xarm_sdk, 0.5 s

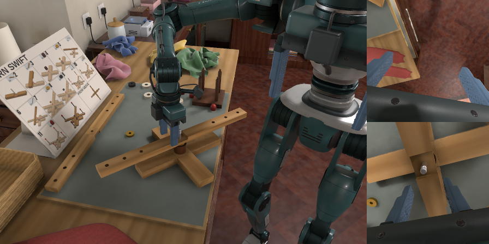R 425 -282 103, 2 -1 -100, 29 96 0, 50. L 503 97 416, 0 0 -100, 0 100 0, 110. Base. Camera 890 199 645, -59 -54 -59, -67 74 0
right.set_servo_cartesian([425.4, -281.7, 102.6, -179.9, 1.0, 163.4])
right.set_gripper_position(390)
left.set_servo_cartesian([502.9, 97.3, 415.9, -180.0, 0.1, -180.0])
left.set_gripper_position(850)
base.move(0.0, 0.0, 0.0)

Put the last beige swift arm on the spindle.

right.set_servo_cartesian([440.0, -354.2, 118.5, -180.0, 0.7, 130.3])
right.set_gripper_position(451)
left.set_servo_cartesian([502.9, 97.2, 416.0, -180.0, 0.1, -180.0])
base.move(-0.1, 0.1, 0.0)
